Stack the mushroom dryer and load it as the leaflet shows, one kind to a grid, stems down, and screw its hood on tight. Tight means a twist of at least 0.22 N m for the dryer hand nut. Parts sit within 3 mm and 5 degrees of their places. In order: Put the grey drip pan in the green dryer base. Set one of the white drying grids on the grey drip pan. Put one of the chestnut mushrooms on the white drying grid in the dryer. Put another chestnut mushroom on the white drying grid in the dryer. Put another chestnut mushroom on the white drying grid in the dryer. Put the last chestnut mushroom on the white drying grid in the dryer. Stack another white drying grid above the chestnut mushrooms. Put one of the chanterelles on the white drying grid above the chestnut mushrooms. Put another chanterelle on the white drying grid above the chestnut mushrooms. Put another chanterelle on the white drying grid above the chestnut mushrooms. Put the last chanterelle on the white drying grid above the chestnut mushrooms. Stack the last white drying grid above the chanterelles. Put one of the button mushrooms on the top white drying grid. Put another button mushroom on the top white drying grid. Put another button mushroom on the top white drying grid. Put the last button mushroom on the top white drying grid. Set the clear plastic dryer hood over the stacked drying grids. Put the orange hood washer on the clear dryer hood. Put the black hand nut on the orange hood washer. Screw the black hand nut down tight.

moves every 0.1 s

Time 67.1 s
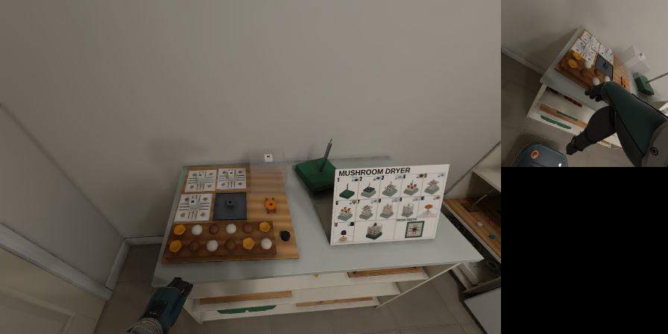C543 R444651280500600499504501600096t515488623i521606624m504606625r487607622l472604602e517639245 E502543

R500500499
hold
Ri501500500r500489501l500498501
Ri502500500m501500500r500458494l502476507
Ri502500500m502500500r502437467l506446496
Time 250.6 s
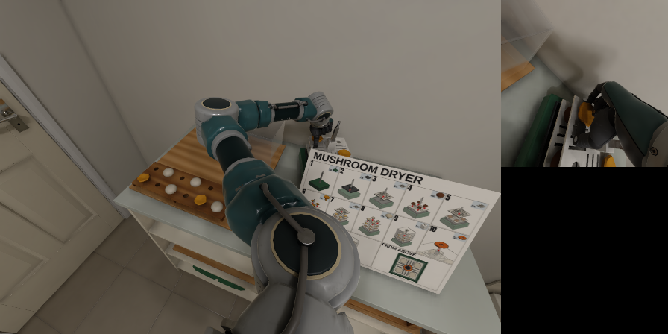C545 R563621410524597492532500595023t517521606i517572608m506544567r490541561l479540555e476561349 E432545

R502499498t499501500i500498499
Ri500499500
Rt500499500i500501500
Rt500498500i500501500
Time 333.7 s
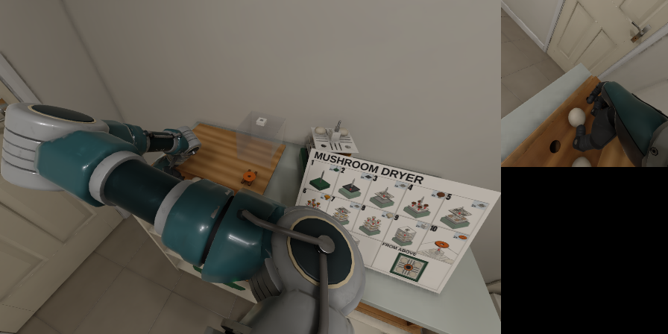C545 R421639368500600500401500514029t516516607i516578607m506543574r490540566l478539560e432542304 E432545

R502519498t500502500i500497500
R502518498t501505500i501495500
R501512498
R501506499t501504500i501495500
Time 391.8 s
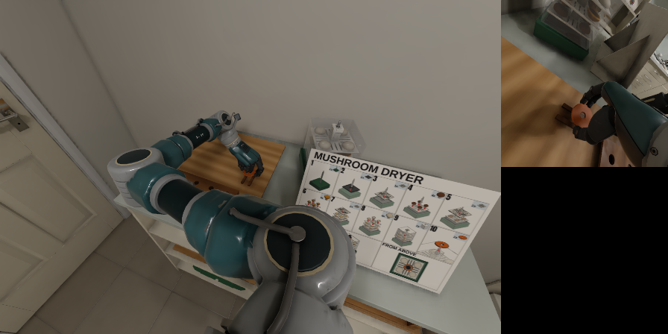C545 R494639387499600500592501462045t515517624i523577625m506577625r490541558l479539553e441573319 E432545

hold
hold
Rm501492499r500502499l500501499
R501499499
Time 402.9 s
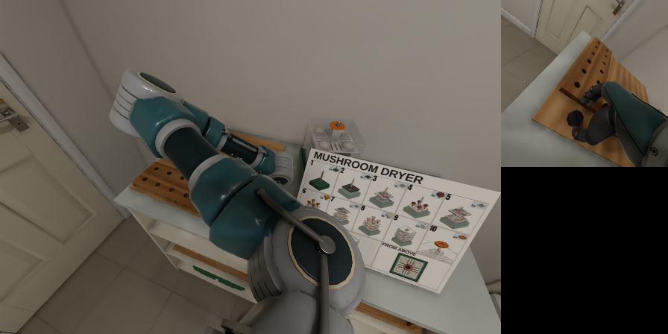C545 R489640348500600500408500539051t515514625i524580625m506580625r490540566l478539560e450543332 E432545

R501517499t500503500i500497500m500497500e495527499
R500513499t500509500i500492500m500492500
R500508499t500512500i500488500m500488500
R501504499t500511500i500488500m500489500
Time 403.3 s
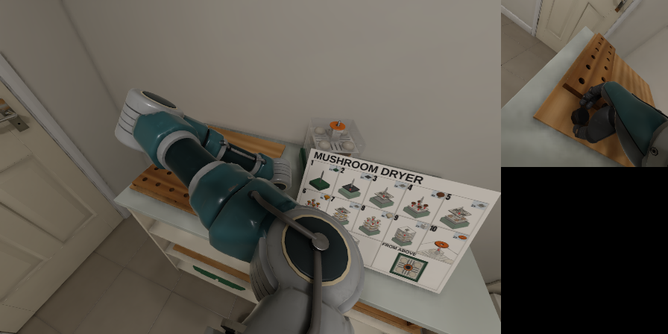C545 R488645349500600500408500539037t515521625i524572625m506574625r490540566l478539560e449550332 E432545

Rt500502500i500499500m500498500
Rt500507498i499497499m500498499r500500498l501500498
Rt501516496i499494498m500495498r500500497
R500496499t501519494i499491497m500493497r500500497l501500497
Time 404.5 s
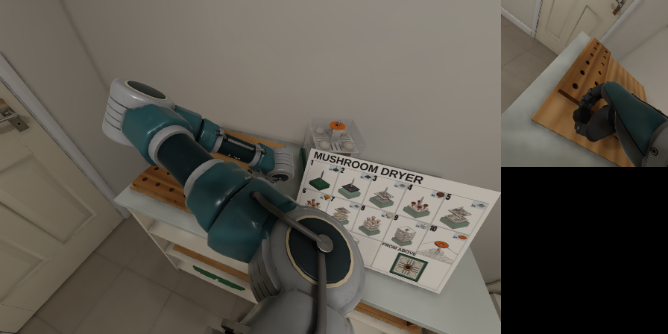C545 R489636349500600500408500539028t515526624i524568625m506570625r490541558l479539553e447544329 E432545

hold
R499495503500501500500t502519495r499501499l500501499
R497488509500503500500
R499475516500506500500
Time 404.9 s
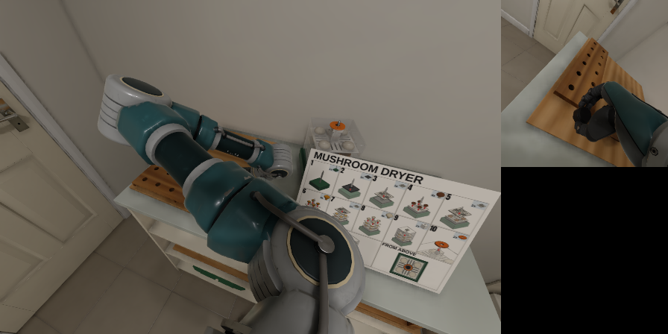C545 R488634350501600500409501541028t515526624i524568625m506570625r490542556l478541551e447542328 E432545

R502464521500508500500r500502499l500501499e503473494
R508455523500509500500
R512452523500508500500
R517450521500507500500
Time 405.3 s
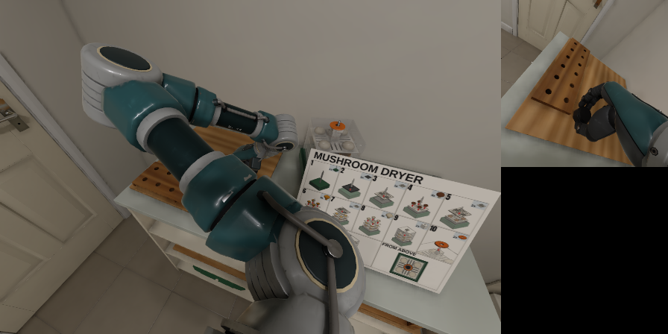C545 R490618360500600500414501551028t515526624i524568625m506570625r490543556l478542550e448531325 E432545

R519451519500506500500
R523452517500506500500
R525453516500506501500
R529454515500505501500
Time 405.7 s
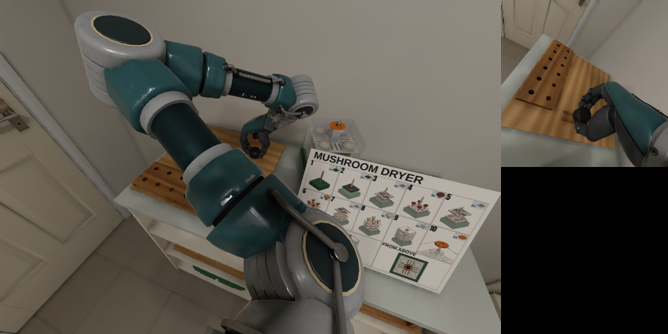C545 R500596369500600499419500559028t515526624i524568625m506570625r490543556l478542550e452523326 E432545

R532456514500504500500e523481511
R536460514500504500500
R540464514501504500500
R544471516e542479515
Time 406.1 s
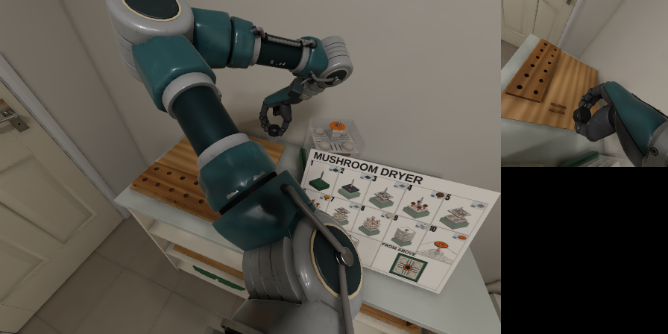C545 R513582374500600500422500563028t515526624i524568625m506570625r490543556l478542550e463516331 E432545

R547477517500502500500e548479516
R550484519e549489520
R551490521
R550495524500501499500
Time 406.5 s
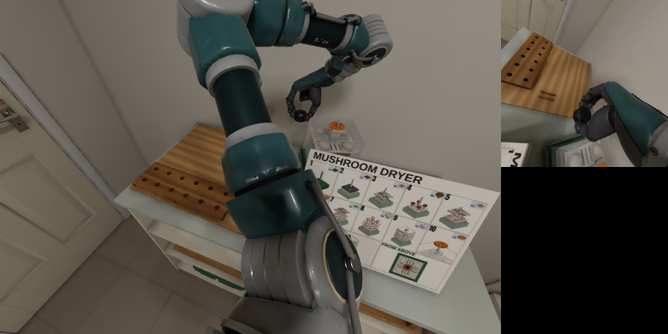C545 R535574384499600499423500564028t515526624i524568625m506570625r490543556l478542550e482511338 E432545

R549498525
R549501525
R549503525
R550506525
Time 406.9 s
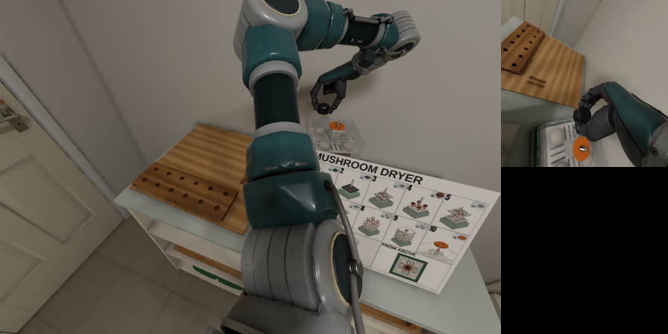C545 R552575393500600499424501565028t515526624i524568625m506570625r490543556l478542550e502516346 E432545

R549508525t503518495
R546512523
R541514520
R530514513
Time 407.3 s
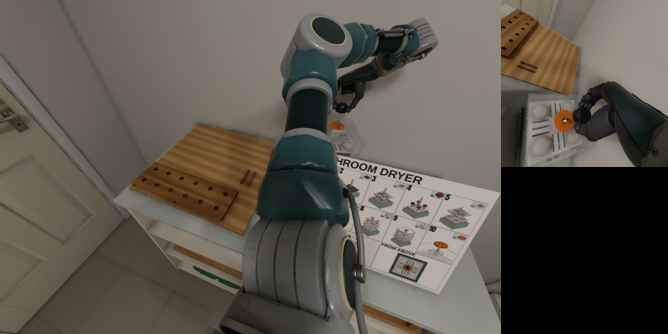C545 R571579403500600499424501564028t516526624i524568625m506569625r490543556l478542550e523526349 E432545

R519510507
R508504502
hold
hold
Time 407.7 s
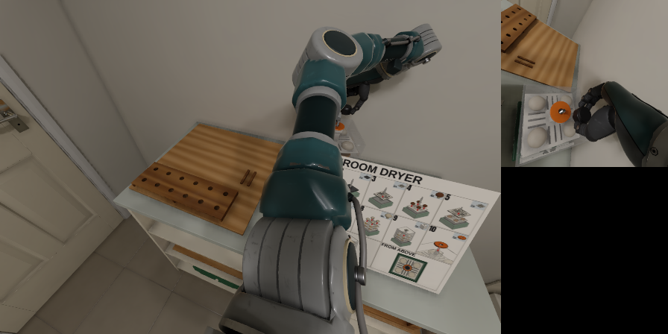C545 R576582405500600499424500565028t516526624i524568625m506569625r490543556l478542550e529531349 E432545

R498500498501501500500
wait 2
R499499499
hold
R498499497
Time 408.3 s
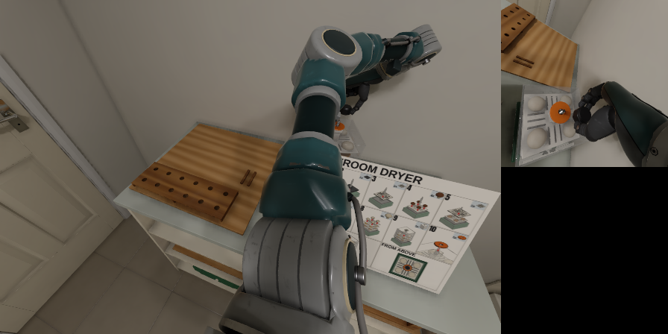C545 R576582405500600500424500565028t516526624i524568625m506569625r490543556l478542550e529531349 E432545

R495500493
R491501489
R487501484
R486502484500500499500
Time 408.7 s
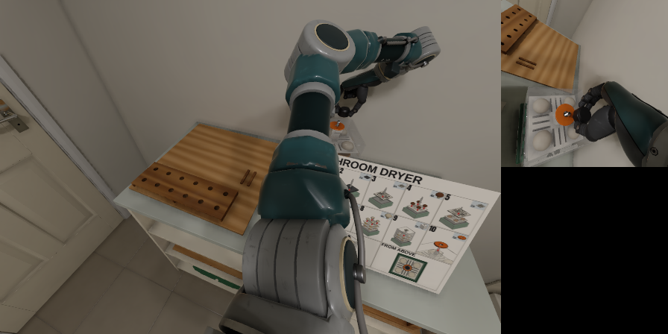C545 R574583402500600500424500565028t516526624i524568625m506569625r490543556l478542550e524528349 E432545

R489503487t501518495
R494505492
R498507496
R499507498
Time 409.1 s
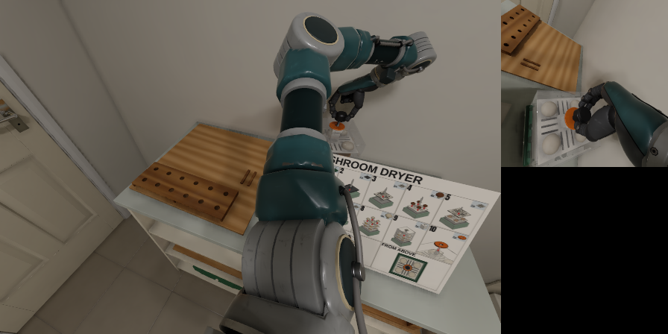C545 R571584398501600500424500565028t516526624i524568625m506569625r490543556l478542550e520526350 E432545

R499505499
R499503499
hold
hold
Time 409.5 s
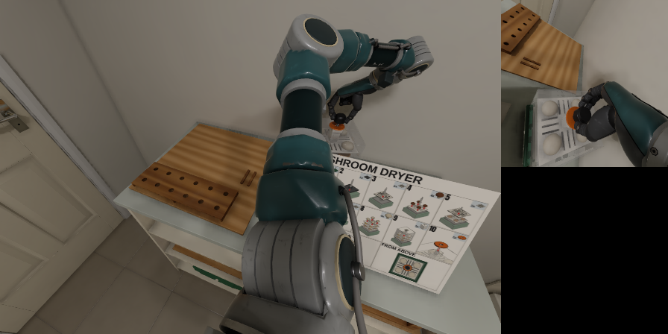C545 R571587399501600500424500565028t516526624i524568625m506569625r490543556l478542550e520527350 E432545

hold
hold
hold
R498500498
hold
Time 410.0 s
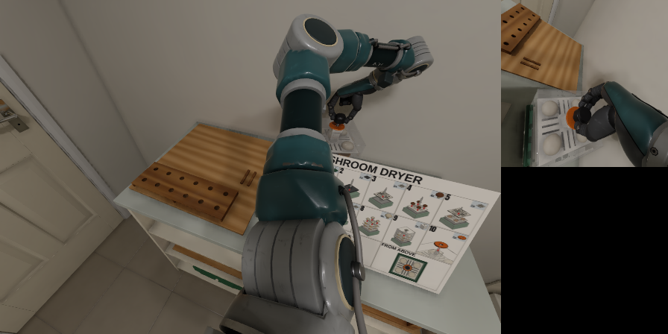C545 R571587398501600500424500565028t515526624i524568625m506569625r490543556l478542550e520527350 E432545

hold
hold
R499502499
R499505499
R499507499
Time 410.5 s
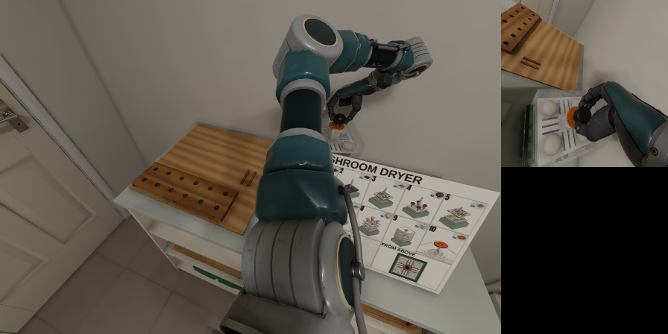C545 R571588399501600500424500565028t515526624i524567625m506569625r490543556l478542550e519527350 E432545

R499506498500504500500
R499503498500523500500
R498500498500545500500
R498499498500557500500e456483495
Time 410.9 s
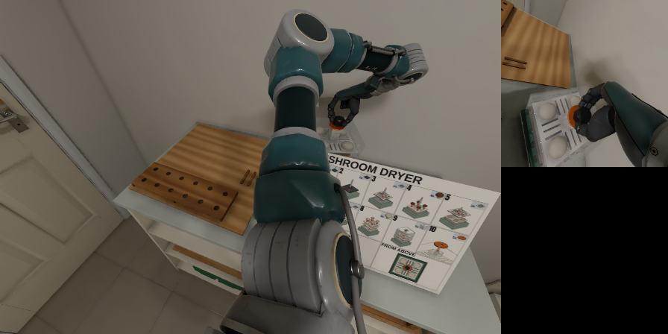C545 R570589398500600500447500585028t515526624i524567625m506570625r490543556l478542550e512524349 E432545

R498499498499560500500
R499499498499560499500
R499500497499559499500
R499500497500555499500m499488496e455512496
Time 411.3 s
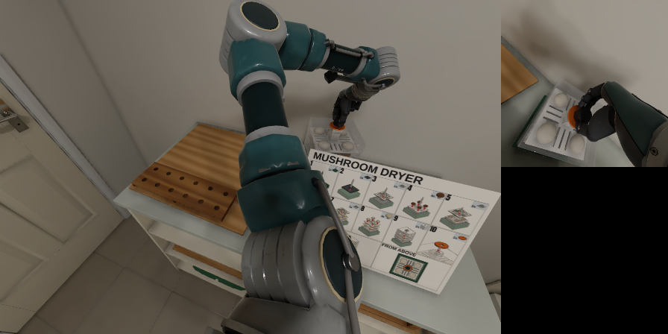C545 R570589399500600500527500596028t514527624i524568625m506571625r490543556l478542550e492522347 E432545

R500499496499550499500
R500499496499547499500
R500499496499546499500
R500499496499545500500
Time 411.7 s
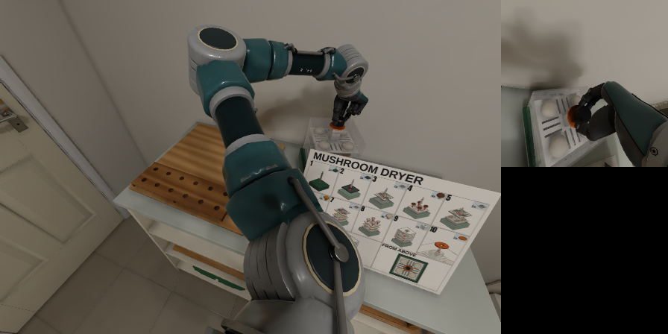C545 R570589399500600500576500565028t516528624i525569626m506571625r490543556l478542550e478531346 E432545

R500499495499546500500
R500499495499548500500t501515496i498488497
R500499495499550500500
R500499496499554500500
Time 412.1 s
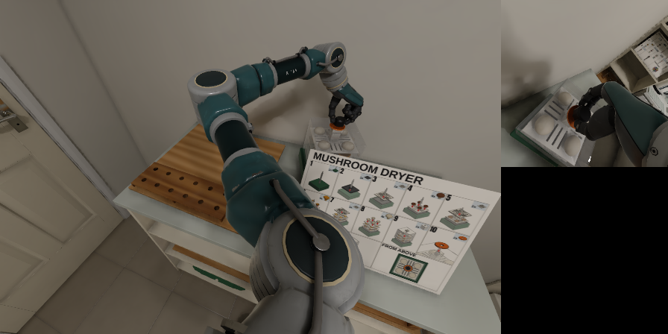C545 R570589399500600500600500498028t518528624i525570626m506571625r490543556l478542550e477549349 E432545

R500499496499551500500e540517514
R500499495499533500500t497515496m500488496e530506509
Re517500505
hold
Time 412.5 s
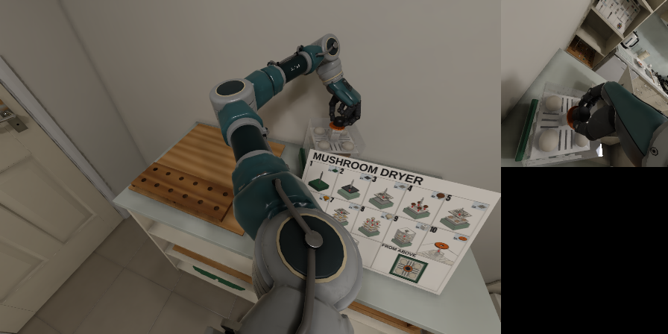C545 R571589398500600500588500453028t519526624i525569625m506569625r490543556l478542550e486553352 E432545

Rt496517495m500491497
hold
R498499496500501500500t498508498i499495499m500496499
R498499496500502501500t500499500i500501500m499500500
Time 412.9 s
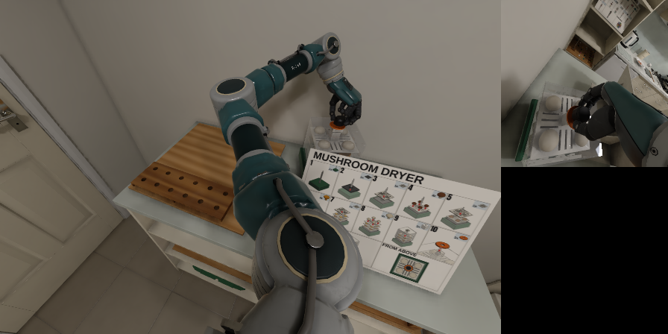C545 R571589398500600501588500452029t519526625i525569626m506570625r490543556l478542550e486553352 E432545

Rm500501500
R499499496499499500500t499499500i500501500m500502500
R500500498500484500500t499499500i500501500m500503500
R500500500500462501500t499497500i500502500m500504500
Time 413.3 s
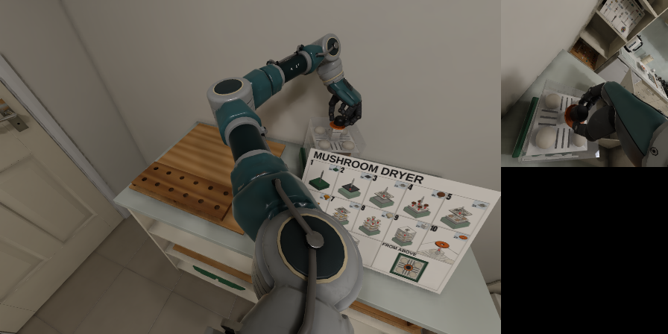C545 R571589398499600500593501464034t519524625i525573626m506572625r490543556l478542550e485553353 E432545

R500500499500449501500t498492500i499506500m500506500r500499502l500499501e473480490
R500499499500448500500t497493500i498505499m500504500r500498506l501498505
R501499498501451499500r500498504l501498504
R502500499501454499500t498499500i499500500r500498506l501499506e503456492
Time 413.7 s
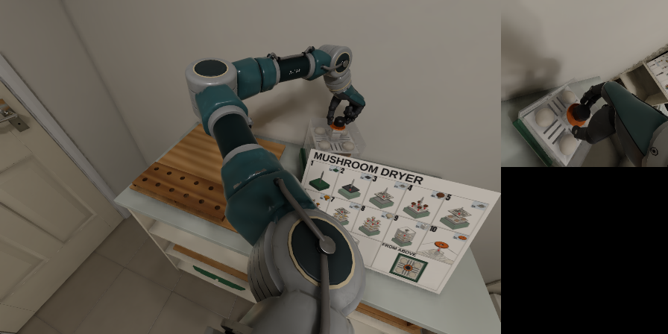C545 R571590399499600499597501526046t516517625i524578625m506577625r490541560l478540554e477542349 E432545

R502500498501456499500r500499505
R501499499501457500500l500500504
R501499498500457500500i500499500r500500502
R501499498500456500500r500500501
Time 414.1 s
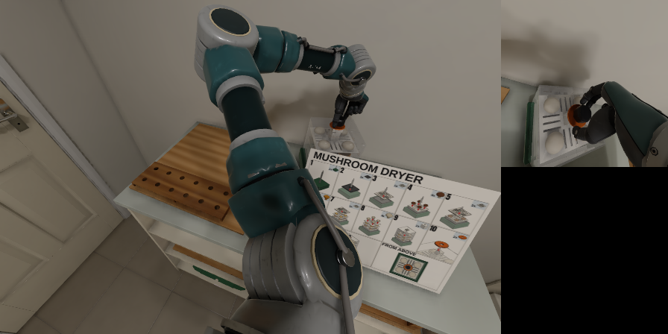C545 R571589399499600499565501576045t515517625i523577626m506577625r490540565l478539559e484523346 E432545

R500500498501452500500r500500501
R500500499501446500500
R501500499501441500500
R501499499500440500500t500501500i500499500e557506507
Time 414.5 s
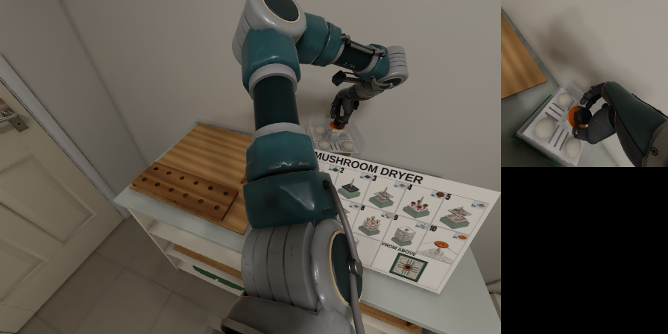C545 R571589399500600500487500599045t515517625i523577626m506577625r490540566l478539559e502518347 E432545

R501499498500440500500t500507500i500494500m500494500
R500499498500440500500t500512500i500488500m500488500
R500500497500454501500t500512500i500488500m500488500
R499500498500477501500t499502499i500500499m500501499
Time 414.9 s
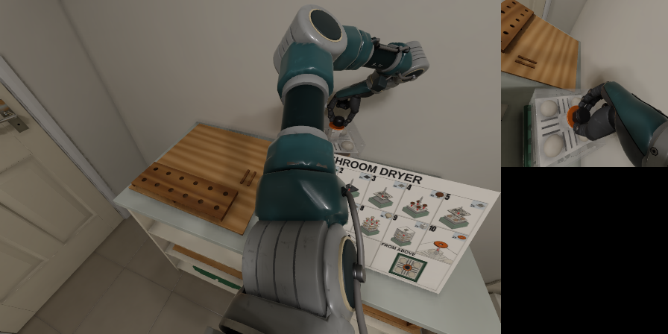C545 R570589399500600500425500566030t516523626i524567626m506568626r490540566l478539559e519524349 E432545

R499500498500508500500t499507498i500501499m500501499r500500498l501500499
R499500498499537500500t500512496i499498498m500498498r500500497l501500497e476486497
R498499499499554500500t500508498i499498499m500497499r500500497
R498499499500559500500t501508498i499496499m500496499r500500497l501500497
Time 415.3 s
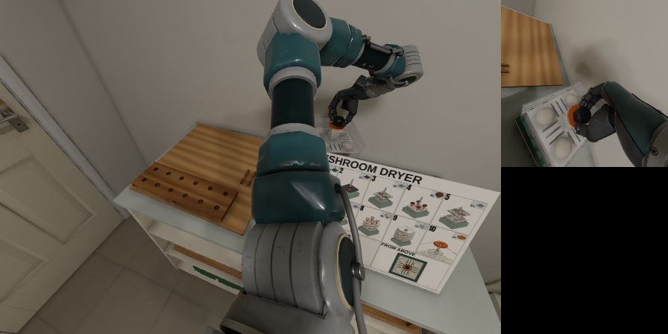C545 R571589399500600500467500595030t514525624i523569625m506570625r490540563l479539557e512520348 E432545

R498499499500560499500t502509498m500495498r500500497
R499499499499561499500t503511497i500495499r500500497l500500498e448501495
R499499499499557499500t503510498r500500497l500500498
R500499499500551499500t503512498i499493499m500492498l500500498
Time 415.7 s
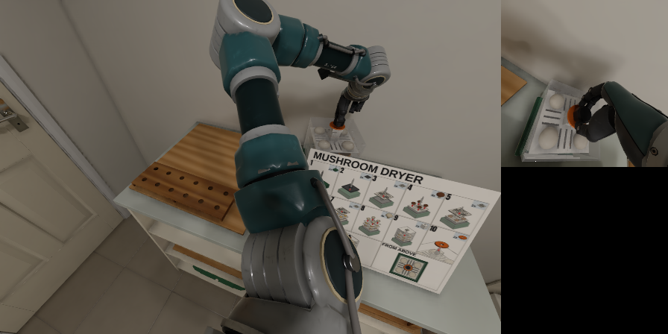C545 R571589399499600499538501593029t515526624i524569625m506571625r490540560l479540554e492519346 E432545

R500499499500546499500i499492499r500501497l500501498
R500499498500544499500l500501498
R500499498499544499500
R500499498499544499500
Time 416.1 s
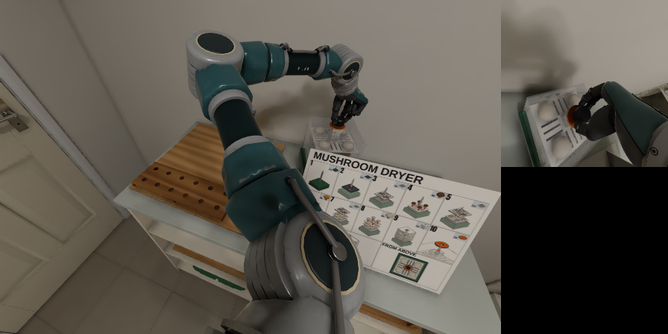C545 R571589399500600500588500547029t516527624i524570625m506571625r490541557l479541552e478531347 E432545

R501499498499546500500t501510497r499501499l500501499
R501499498500548500500
R501499498500551500500e521535512
R501499498500555500500m500493498r500501500
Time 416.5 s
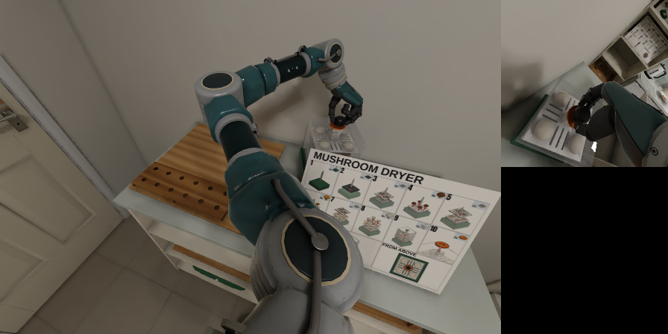C545 R571589399499600500598501481029t516526624i524569625m506570625r490542556l478542551e479549350 E432545

R501499497499545500500t500505499i499496499m500497499
R500499497499525499500t499500500i500501500m500501500r500499500
Rt500499500m500502500r500499500
R500499497501499501500i500502500m500502500
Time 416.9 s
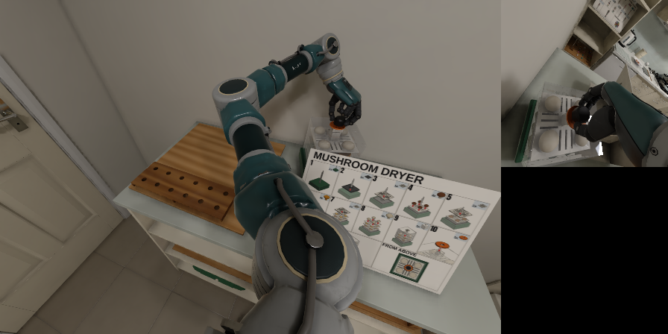C545 R571589399501600499587499450032t516524624i525571626m506571625r490541556l478541551e488553353 E432545

R500499498501483502500t500499500i500502500m500503500e492494498
R500500499500462501500t500497500i500503500m500504500
R499500498500449500500t499493500i500505500m500505500r500500503l500499501e472478490
R500499498500448499500t499494500i499504500m500503500r500499504l501498505
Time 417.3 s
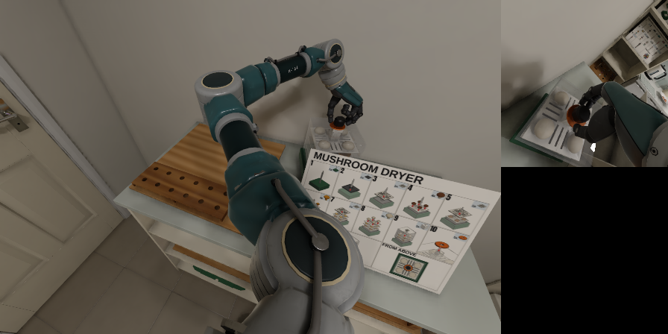C545 R571590399499600499600501500042t516519624i525576626m506576625r490541558l478541552e480548351 E432545

R501499498501451500500r500499507l500499504
R501500498501454500500l500499503
R501500498501456500500r500500504l500500502
R500499498501457499500e525451492
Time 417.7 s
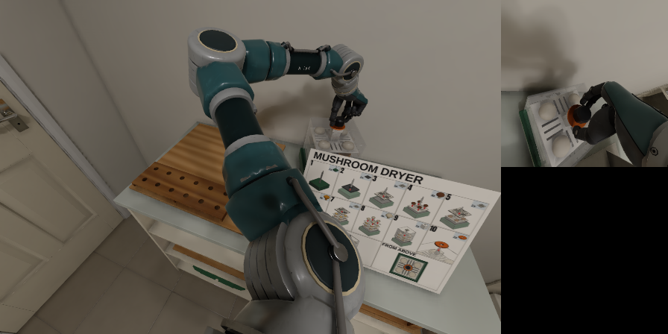C545 R571590399499600499584501554045t515517624i524577625m506577625r490540564l478539556e479530347 E432545

R501499498501456499500r500500502l501500502
R501499498500456499500
R501500498500452500500l500500502
R500500498500446500500l500500502
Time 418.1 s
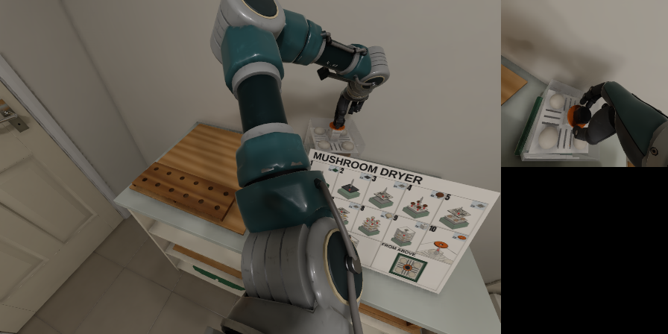C545 R571590399500600499528501596045t515517624i524577625m506577625r490540566l479539558e493516345 E432545

R500499498501441500500e556496504
R500499498501440500500
R500499498500440501500
R500500498500440501500
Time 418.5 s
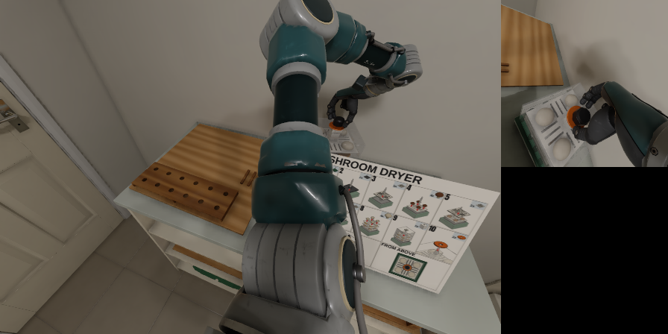C545 R571589400501600500457500590045t515517624i524577625m506577625r490540566l479539559e513517346 E432545

R500500497500454501500
R499500497500477500500
hold
hold
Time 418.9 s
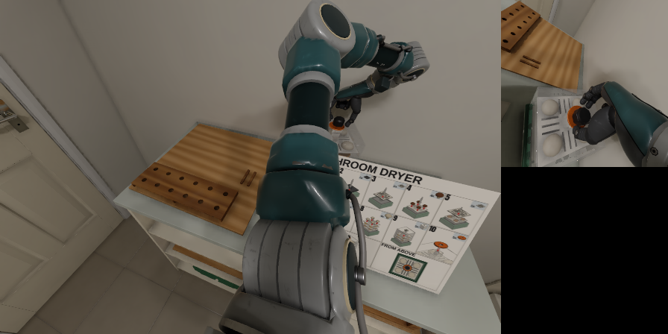C545 R570589399501600501424500565045t515517624i524577625m506577625r490540566l479539559e522522348 E432545

hold
hold
hold
R501500499
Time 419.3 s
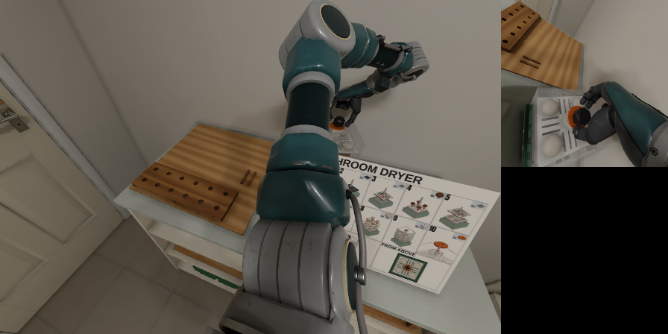C545 R571589399501600500424500565045t515517624i524577625m506577625r490540566l479539559e522522348 E432545

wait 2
R499499499
hold
Rt500503500i500496500m500497500
Rt500509500i500491500m500492500
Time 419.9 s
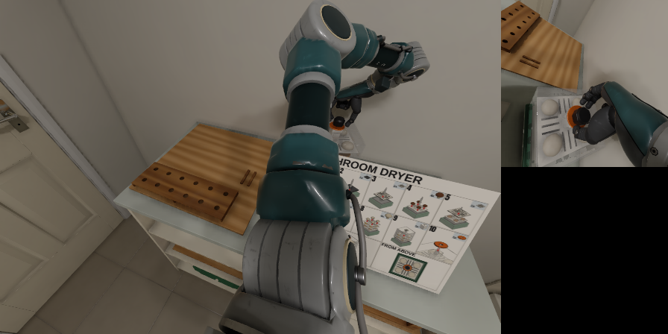C545 R571589399501600500424500565041t515519624i524574626m506575625r490540566l479539559e522522348 E432545

R499500498500499500500t500512500i500488500m500488500
Rt500511500i500492500m500489500
R499500498500505500500t500497500i500497500m500501500
R500500499500526500500t500505499i499497499m500498499
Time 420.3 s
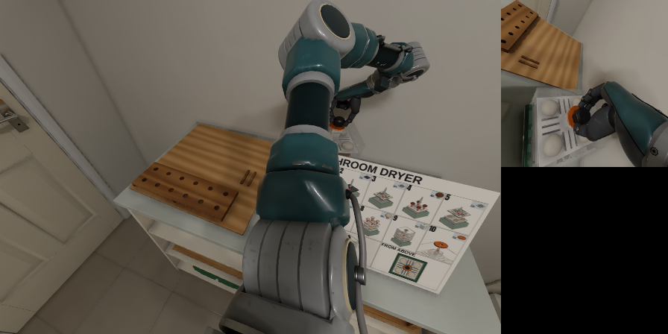C545 R571590399500600500428500569031t515522625i524567626m506569626r490540566l479539559e522522348 E432545

R500500499500546500500t501511497i499495498m500495498r500500497l500500498
R499499498500557500500t501516496i499493498m500492497l501500497
R499499498499559500500r500500497
R499499499499560499500t502513497r500500497l501501498e449497496
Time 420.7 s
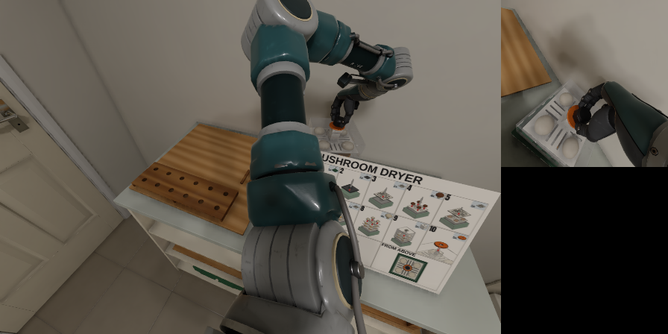C545 R571590399500600500488500599028t514525624i524567625m506570625r490540563l479539557e506517346 E432545

R500499498500559499500t503513497r500500497l500500498
R500499498500553499500r500500497l500500498
R500499498500548499500r500500497l500500498
R500499498499545499500
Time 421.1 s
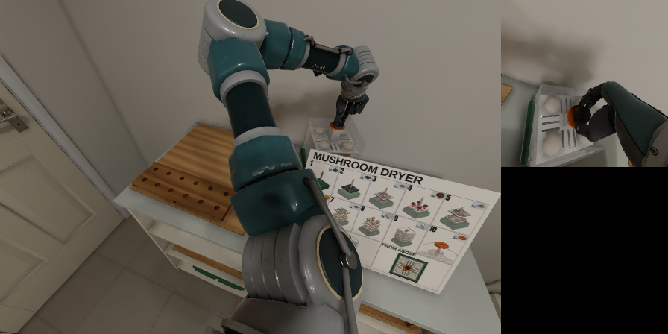C545 R571590399500600500565500576028t515526624i524568626m506570625r490540559l479540554e486520345 E432545

R501499498499543499500t503512497i498492498r500501498l500501498
R501498498499543500500
R501498498500544500500
R501498498499546500500r500501499l500501498
